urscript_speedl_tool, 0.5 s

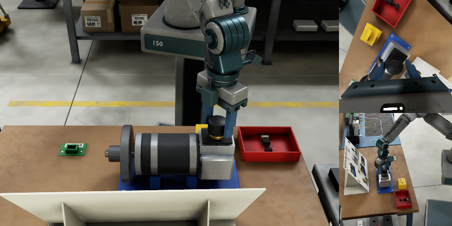R 113 565 717, 0 100 0, 63 0 -78, 56. Camera 741, 0 60 80, 100 0 0

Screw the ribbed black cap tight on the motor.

speedl(in_tool([-0.001, 0.000, 0.001, 0.00, 0.00, -1.06]), a=5)
rq_move(218)
